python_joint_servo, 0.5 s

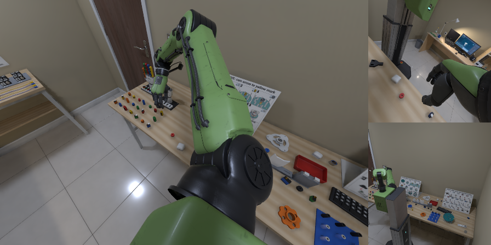R joints -56 132 63 85 44, 449 -429 237, -6 5 -100, -21 98 6, 39, tips 15 20 124, 23 74 125, 6 74 126, -10 40 66. Torso joints 721. Base. Head -58 50. Camera 93 -65 671, 34 -54 -77, -85 -53 0
arm.servo_j([-0.984, 2.309, 1.093, 1.481, 0.762])
arm.gripper.move(0.039)
arm.move_thumb(0.015, 0.020, 0.124)
arm.move_index(0.023, 0.074, 0.125)
arm.move_middle(0.006, 0.074, 0.126)
arm.move_ring(-0.010, 0.040, 0.066)
torso.move(0.721)
base.move(0.000, 0.000, 0.000)
head.move(-1.011, 0.873)

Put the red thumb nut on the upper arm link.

arm.servo_j([-0.987, 2.306, 1.088, 1.484, 0.759])
arm.move_index(0.023, 0.073, 0.126)
arm.move_middle(0.006, 0.074, 0.125)
base.move(0.008, 0.000, 0.043)
